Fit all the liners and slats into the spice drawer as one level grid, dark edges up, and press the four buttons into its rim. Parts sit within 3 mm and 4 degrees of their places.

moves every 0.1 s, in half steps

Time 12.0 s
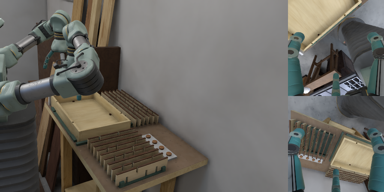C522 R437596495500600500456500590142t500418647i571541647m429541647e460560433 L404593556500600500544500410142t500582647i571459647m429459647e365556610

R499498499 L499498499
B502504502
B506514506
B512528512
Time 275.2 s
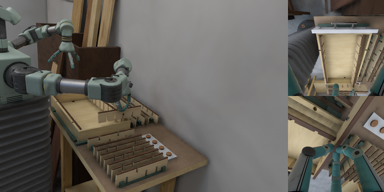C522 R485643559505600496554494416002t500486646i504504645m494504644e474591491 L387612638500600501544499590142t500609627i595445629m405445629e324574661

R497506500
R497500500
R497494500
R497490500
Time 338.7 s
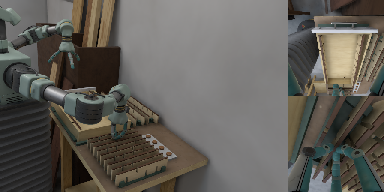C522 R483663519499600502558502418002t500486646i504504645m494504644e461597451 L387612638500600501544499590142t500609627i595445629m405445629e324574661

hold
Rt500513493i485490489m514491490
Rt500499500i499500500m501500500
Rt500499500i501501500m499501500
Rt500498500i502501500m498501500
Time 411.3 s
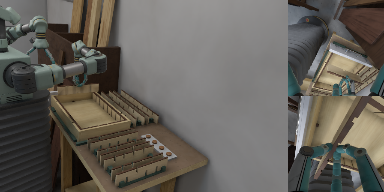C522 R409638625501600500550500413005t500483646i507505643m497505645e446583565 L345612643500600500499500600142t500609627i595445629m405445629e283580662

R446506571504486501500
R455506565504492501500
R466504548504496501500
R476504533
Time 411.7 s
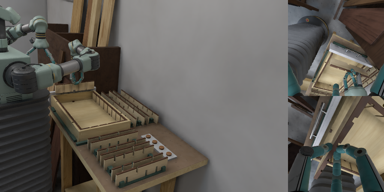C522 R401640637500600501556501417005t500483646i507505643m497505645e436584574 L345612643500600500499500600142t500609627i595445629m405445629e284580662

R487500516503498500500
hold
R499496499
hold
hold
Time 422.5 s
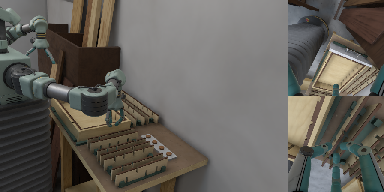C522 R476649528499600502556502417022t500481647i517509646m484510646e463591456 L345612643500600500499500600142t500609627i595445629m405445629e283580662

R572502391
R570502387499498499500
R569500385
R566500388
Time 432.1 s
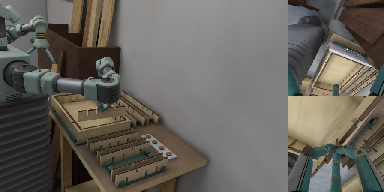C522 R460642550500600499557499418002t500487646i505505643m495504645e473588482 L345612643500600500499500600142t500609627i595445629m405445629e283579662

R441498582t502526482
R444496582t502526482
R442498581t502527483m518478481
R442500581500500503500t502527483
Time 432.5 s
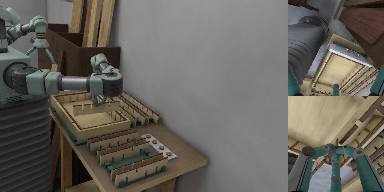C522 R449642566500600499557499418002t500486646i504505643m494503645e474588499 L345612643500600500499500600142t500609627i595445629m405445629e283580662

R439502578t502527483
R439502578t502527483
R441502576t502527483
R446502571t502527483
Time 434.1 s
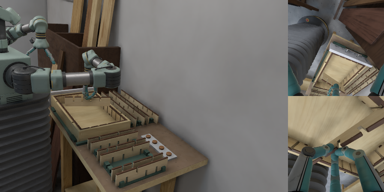C522 R433644589499600499557500418003t500486646i500505641m491501646e469589530 L345612643500600500499500600142t500609627i595445629m405445629e283580662

R501498496t502527482
R503498494t502527482m522481480
Rt502527482
Rt502527482
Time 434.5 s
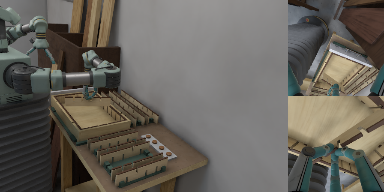C522 R433644589499600499557500418003t500486646i500505641m491501646e470589529 L345612643500600500499500600142t500609627i595445629m405445629e283580662

Rt502527482
Rt502527482m522482480
Rt502527482m523482480
R499498499500498500500t502527482
R499498499500496500500t502527482
R500498500500492500500t502527482
R500498500500488500500t502527482
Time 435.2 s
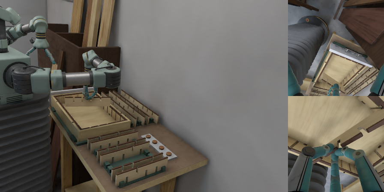C522 R433644589499600498558499419003t500486646i500505641m491501646e470589530 L345612643500600500499500600142t500609627i595445629m405445629e283580662

R501498501501484501500t502527482
R500498500501482501500t502527482m524483480
R501498499503480503500t502527482
R501498499503480503500t502527482
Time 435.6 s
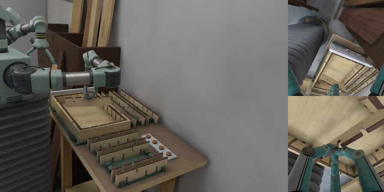C522 R433644590498600499566500425003t500486646i500505641m491502646e470589529 L345612643500600500499500600142t500609627i595445629m405445629e283580662

R501498501503478503500t502527482
R501498501501478501500t502527482
R501498501501478501500t502527482
R501498499501478501500t502527482
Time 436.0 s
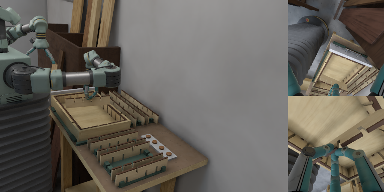C522 R434644590497600499574502433003t500486646i500505641m491502646e470588529 L345612643500600500499500600142t500609627i595445629m405445629e283580662

R501498499503478503500t502527482
R501498499503480503500t502527482m525484479
R501500499503482503500t502527482
R501504499501486501500t502527482
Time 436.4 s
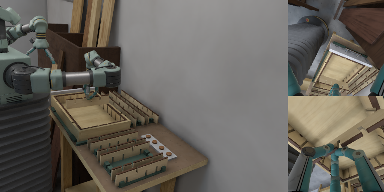C522 R434644591495600500583504444003t500486646i500505641m491502646e470588528 L345612643500600500499500600142t500609627i595445629m405445629e283580662

R501506496t502527482
R500506497500496500500t502527482
Rt502527482
Rt502527482m525485479
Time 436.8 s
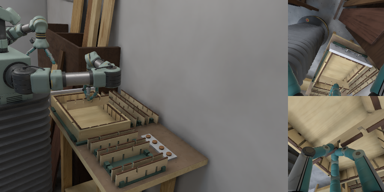C522 R434646591495600500585504447003t500486646i500505641m491502646e470589528 L345612643500600500499500600142t500609627i595445629m405445629e283580662

Rt502527482
Rt502527482m526485479
Rt502527482
Rt502527482
Rt502527482
Rt502527482
Rt502527482m526486479
Rt502527482
R500498497t502527482
R500500497t502527482m527486479
Rt502527482
R499500496500502500500t502527482
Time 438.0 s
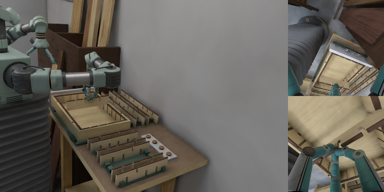C522 R434646591495600500585504447003t500487645i500506641m492502646e470589528 L345612643500600500499500600142t500609627i595445629m405445629e283580662

R499500496t502527482
Rt502527482
Rt502527482
Rt502526482m527487479
Rt502526482
Rt501526482
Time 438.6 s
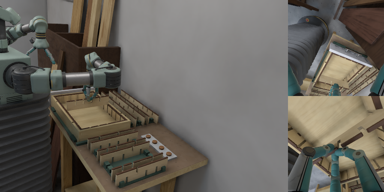C522 R434646591495600500584504446003t500487645i500506641m492502646e470589528 L345612643500600500499500600142t500609627i595445629m405445629e283580662

Rt501526483
Rt501526483m528487479
Rt501526483
Rt501526483
Rt501526483
R499496499t501526483
Rt501526483
R497498500500502500500t501526483m528488479
hold
R497500497
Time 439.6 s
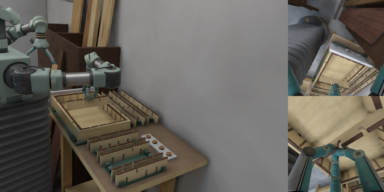C522 R434646591495600500584504446003t500487645i500506641m492503646e470589529 L345612643500600500499500600142t500609627i595445629m405445629e283580662

R499502496
R499504496
R500504497
R500502497
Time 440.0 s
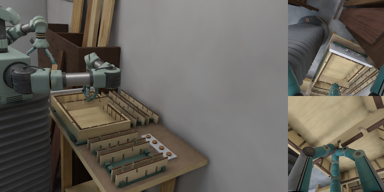C522 R434647591495600500584504446003t500487645i500506641m492503646e470590529 L345612643500600500499500600142t500609627i595445629m405445629e283580662

R500500497
R500500497
hold
Rt501526483m529489478
hold
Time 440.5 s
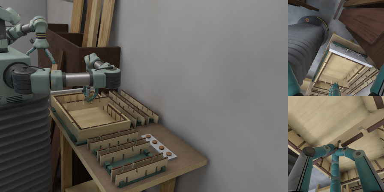C522 R434648591495600500584504446003t500487645i500506641m492503646e470590528 L345612643500600500499500600142t500609627i595445629m405445629e283580662

hold
R499498496
R499500496
R497502497
R499506499t501525484
R499508499
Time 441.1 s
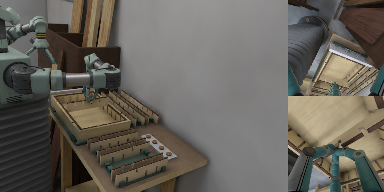C522 R434648591495600500584504446003t500488645i500507641m492503646e470590529 L345612643500600500499500600142t500609627i595445629m405445629e283580662

R500510497
R499510496
R499512496
R500510497
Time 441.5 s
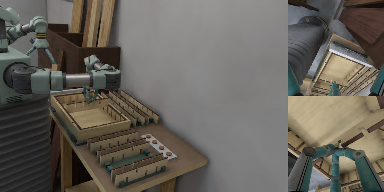C522 R433651591495600500584504446003t500488645i500507641m492503646e470592529 L345612643500600500499500600142t500609627i595445629m405445629e283580662

R500510497
R500510497
R499512499t501525484m530489478
R499512499500500500500
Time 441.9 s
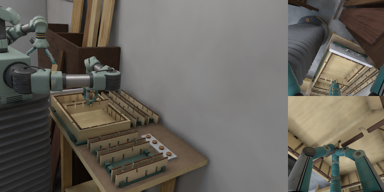C522 R434653591495600500584504446003t500488645i500507641m492503646e470593528 L345612643500600500499500600142t500609627i595445629m405445629e283580662

R500512497
R500514497
R501514496
R500512497
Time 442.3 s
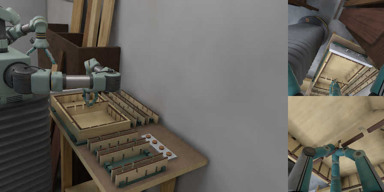C522 R434656591495600500584504446003t500488645i500507641m492504646e470595529 L345612643500600500499500600142t500609627i595445629m405445629e283580662

R500510497
R499510499t501525484m530484474
R499512499t501525484
R499512499t501525484
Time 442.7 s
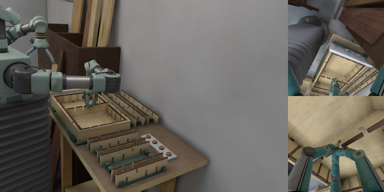C522 R434658591495600500584504446003t500488645i500507641m492503646e470596529 L345612643500600500499500600142t500609627i595445629m405445629e283580662

R499512499t501525484
R499510499
R499508499
R499506499e497514503
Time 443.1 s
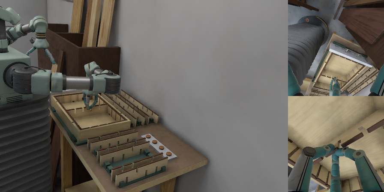C522 R434660591495600500584504446003t500488645i500507641m492503646e470598529 L345612643500600500499500600142t500609627i595445629m405445629e283580662

R499504499
R499502499
Rt501524484m531484473
hold
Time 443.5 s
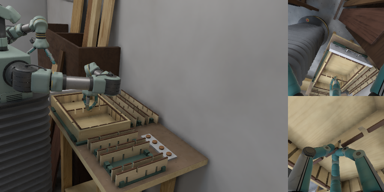C522 R434661591495600500584504446003t500488645i500507641m492503646e470599529 L345612643500600500499500600142t500609627i595445629m405445629e283579662

hold
hold
R500498497500504500500t500514493i490490492m519490487
R500498497500510500500t500501499i499499499m502499499
R500496497499518499500t500499500i501501500m499501500
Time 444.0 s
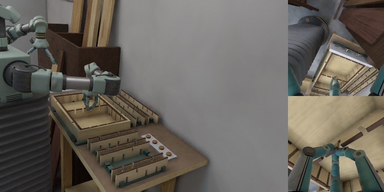C522 R434661591495600500582504443005t500486646i500508642m490504647e470599529 L345612643500600500499500600142t500609627i595445629m405445629e283579662

R497496497500522497500t500498500i502501500m498501500
R497496497500528497500t500497499i503501500m498501499
R499496496500532497500i503501500m498501499
R499494496500536497500i503500500
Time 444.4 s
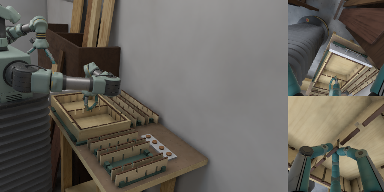C522 R433661591497600500573503432011t500483645i503509641m488506646e470600529 L345612643500600500499500600142t500609627i595445629m405445629e283579662

R500492494499536496500t500501500i502500500
R499482496499528496500
R499474496500520497500
R500466497500512497500
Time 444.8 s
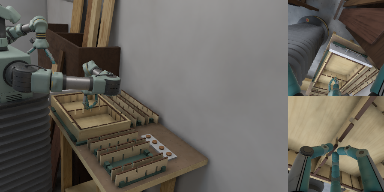C522 R433658590499600500560501420011t500484645i504509641m487506646e469600529 L345612643500600500499500600142t500609627i595445629m405445629e283579662

R499466496500510497500i502500501m499501500
R500472497t500498501i506500503m497503500
R500480497500504500500i509500504
R500488497t500497501i509500503
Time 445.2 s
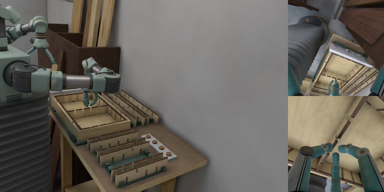C522 R434654590500600500556500417017t500483646i511509645m485508646e470597530 L345612643500600500499500600142t500609627i595445629m405445629e283579662

Ri506500503
Ri504501502
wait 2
Ri501500500
R501498493 L504498496500502500500 B500500502
R504498490500502500500 L510498496 B500500505
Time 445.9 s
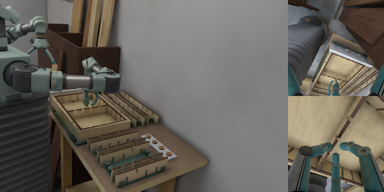C522 R434654590500600500556500417021t500481646i516510647m484509646e470596530 L345612643500600500499500600142t500609627i595445629m405445629e283579662

R507498484500504500500m500501500 L516498496500504500500 B500500509
R511498480500506500500 L520496497500504500500 B500500512
R513498476500506500500 L524496496500506500500 B500500514
R517498472500508500500 L528496494500508500500 B500500516
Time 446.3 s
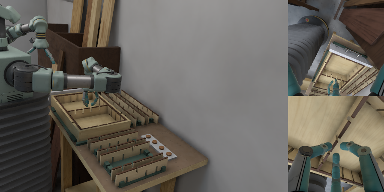C522 R433654590500600500557500418022t500481646i516510647m484510646e471596531 L345612643500600500499500600142t500609627i595445629m405445629e282579661

R517498469500508500500 L533498493500510500500 B500500518
R518498465500510500500 L537498494500510500500 B500500520
R520498463500510500500 L540498494500510500500 B500500522
R523498460500512500500 L542498494501510499500 B500500523
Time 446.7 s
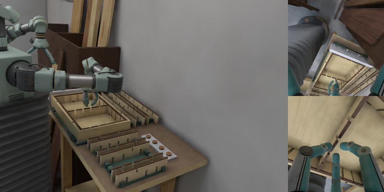C522 R433654591500600500557500418022t500481646i516510647m484510646e472597532 L345612643500600500499500600142t500609627i595445629m405445629e281578659

R524498459500512500500 L544498493501512499500 B500500524
R523498458500512500500 L547498493501512499500 B500500525
R524498456500512500500 L547498493500512500500 B500500526
R523496458500512500500 L547498493500512500500 B500500525
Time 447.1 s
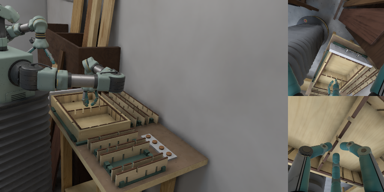C522 R433654591499600500557500418022t500481646i516510647m484510646e475597534 L345612643500600500499500600142t500609627i595445629m405445629e280577657

R524496459500512500500 L545498494500512500500 B500500524
R523496460500512500500 L544496493500512500500 B500500524
R523498460500510500500 L542496494500510500500 B500500523
R520498463500510500500 L538496493500510500500 B500500522
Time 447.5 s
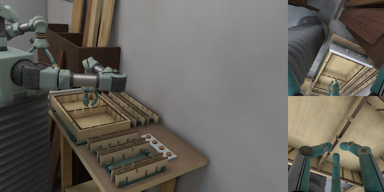C522 R433654590499600500556500417022t500481646i516510647m484510646e477597535 L345612643499600500499500600142t500609627i595445629m405445629e280576654

R518498467500508500500 L535498496501508499500 B500500519
R515498470500508500500 L531498494501508499500 B500500518
R514498475500508500500 L527498496501506499500 B500500515
R511498477 L524498496499506499500 B500500513
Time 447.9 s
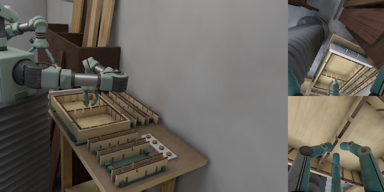C522 R433654590499600500557501418022t500481646i516510647m484510646e478597536 L345612643500600501499499600142t500609627i595445629m405445629e279576652

R510498482499504499500 L518498496499506499500 B500500510
R506498486499504499500 L514498497 B500500507
R504498490 B500500504
R500496494
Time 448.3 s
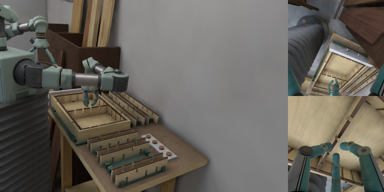C522 R434654590500600500556500417022t500481646i516510647m484510646e479597536 L345612643500600500499500600142t500609627i595445629m405445629e279575651

hold
hold
hold
Rt500505500i507504500m493504500
Ri508505499m491505500
